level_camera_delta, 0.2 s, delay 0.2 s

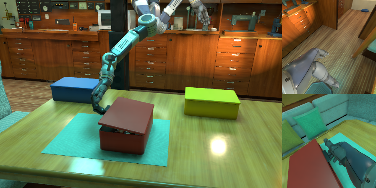R -123 376 790, 51 67 -54, -81 18 -55, 0, tips 66 90 86, 22 62 118, 5 61 123, -12 57 117, -30 52 101. L 421 75 1548, 15 89 -43, -69 -21 -69, 96, tips 15 12 123, 21 -106 124, 4 -106 125, -13 -107 122, -28 -104 102. Camera 1194, 0 36 93, 100 -1 0

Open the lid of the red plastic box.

R512480497496500501500i500500500m500500500r500500500l500500500 L500500500500500500500
